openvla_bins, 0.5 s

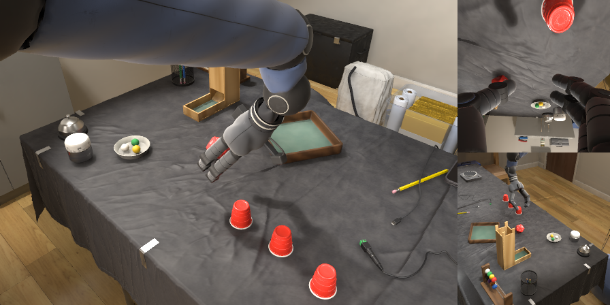R -8 17 834, -39 44 81, -70 43 -57, 57, tips 0 -40 177, 15 39 178, -15 39 178. Camera 623, -1 -80 -60

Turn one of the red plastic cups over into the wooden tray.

166 165 103 140 69 106 97 128 128 128 128 128 128 128 128 128
